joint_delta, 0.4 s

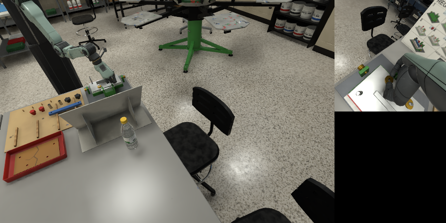R joints -17 28 80 2 -85 17, 672 220 978, -27 13 -95, 96 6 -26, 9, tips 22 35 129, 24 74 130, 8 53 78, -13 51 69. Torso joints 784. Base. Camera 1830 -144 1747, -57 42 -71, 64 76 -7

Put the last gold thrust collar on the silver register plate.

R500499490500511500491t500503498i500495498m500500501r500500500 B500500500
